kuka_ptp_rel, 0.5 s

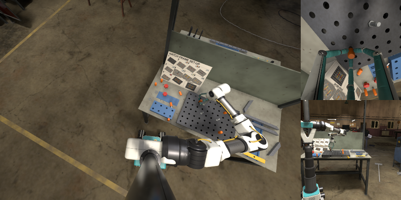R joints 33 73 -48 108 78 -75 -75, 480 -436 905, 5 15 -99, -24 96 13, 17, tips 0 -14 198, 13 8 199, -14 8 199. Torso joints 472. Base. Camera 32 -6 1971, 36 4 -93, 11 -99 -1

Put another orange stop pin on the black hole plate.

PTP_REL {A1 -0.63, A2 -0.56, A3 -0.40, A4 -0.82, A5 -0.69, A6 0.89, A7 -0.36}
GRIP(26.5)
